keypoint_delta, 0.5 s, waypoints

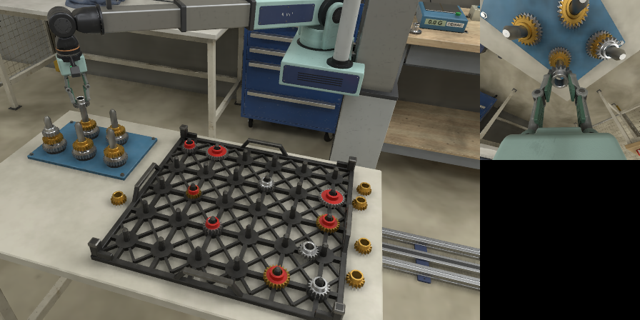R -476 581 1077, 1 100 0, -88 0 -48, 30. Base. Camera 736, 2 60 80, 100 -4 0

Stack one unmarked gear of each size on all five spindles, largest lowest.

R500550499487499493512499507 B500500500
